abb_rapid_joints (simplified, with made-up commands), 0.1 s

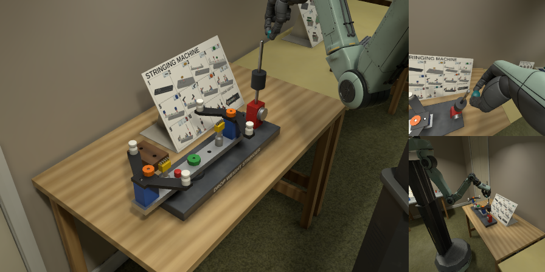R joints -10 13 125 5 -100 14, 579 140 402, -1 21 -98, 100 5 0, 6, tips 20 38 149, 22 72 150, 8 54 75, -13 52 67. Torso joints 829. Base. Camera -584 579 895, 79 -15 -59, -19 -98 1
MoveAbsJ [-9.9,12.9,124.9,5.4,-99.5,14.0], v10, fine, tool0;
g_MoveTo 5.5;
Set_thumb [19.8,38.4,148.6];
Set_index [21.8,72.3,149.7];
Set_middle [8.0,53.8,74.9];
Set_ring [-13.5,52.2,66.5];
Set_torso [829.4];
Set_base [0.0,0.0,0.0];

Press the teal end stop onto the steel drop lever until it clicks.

g_MoveTo 0.0;
Set_thumb [21.1,48.8,146.0];
Set_index [23.2,62.0,146.5];
Set_middle [7.9,53.6,75.6];
Set_ring [-13.5,52.2,67.6];
